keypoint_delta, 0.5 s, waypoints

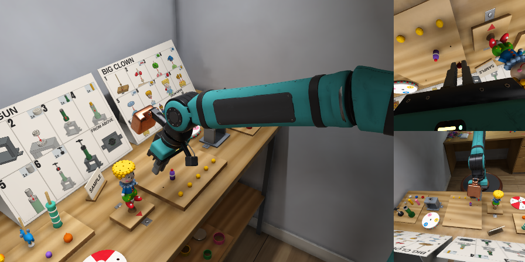R -113 565 689, -38 91 16, -59 -10 -80, 12. Camera 645, 0 54 84, 100 1 0

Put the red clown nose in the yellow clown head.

R540512421403397560408389569
